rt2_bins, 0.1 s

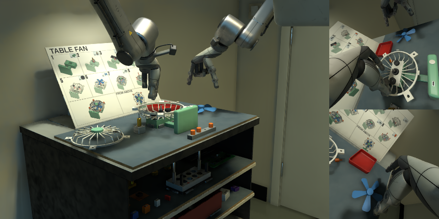R 664 -261 113, 0 0 -100, 99 13 0, 74, tips 9 -10 133, 17 112 134, 6 47 80, -11 43 71. L 621 3 105, 0 0 -100, -72 69 0, 14, tips 16 -29 122, 18 -72 124, 7 -47 80, -11 -44 71. Camera -245 675 346, 75 -62 -25, -64 -77 -2

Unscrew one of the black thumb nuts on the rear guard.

0 128 128 128 128 128 128 74 128 128 128 128 128 128 128 128 128 128 128 128 128 128 128 128 128 128 183 126 136 134 127 118 134 128 128 128 128 128 128
